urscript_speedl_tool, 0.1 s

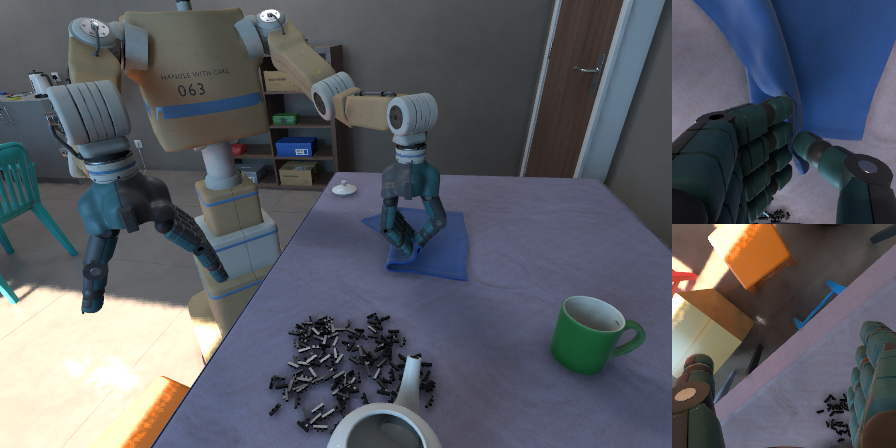R -321 337 460, 0 100 0, 86 0 51, 156, tips 0 -96 181, 43 93 184, 14 93 184, -14 93 184, -43 93 184. L 136 412 661, 1 100 -3, 97 -2 -24, 0, tips 0 24 178, 43 -1 182, 14 -1 182, -14 -1 182, -43 -1 182. Camera 490, -3 49 87, 100 7 0

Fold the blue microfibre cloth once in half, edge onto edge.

speedl(in_tool([0.003, 0.002, -0.003, 0.00, 0.00, 0.00]), a=5) # right
rq_move(0) # right
set_thumb([0.000, 0.000, 0.000]) # right
set_index([0.000, 0.000, 0.000]) # right
set_middle([0.000, 0.000, 0.000]) # right
set_ring([0.000, 0.000, 0.000]) # right
set_little([0.000, 0.000, 0.000]) # right
speedl(in_tool([0.007, 0.074, 0.079, -0.18, -0.16, 0.02]), a=5) # left
rq_move(255) # left
set_thumb([0.000, 0.000, 0.000]) # left
set_index([0.000, 0.000, 0.000]) # left
set_middle([0.000, 0.000, 0.000]) # left
set_ring([0.000, 0.000, 0.000]) # left
set_little([0.000, 0.000, 0.000]) # left
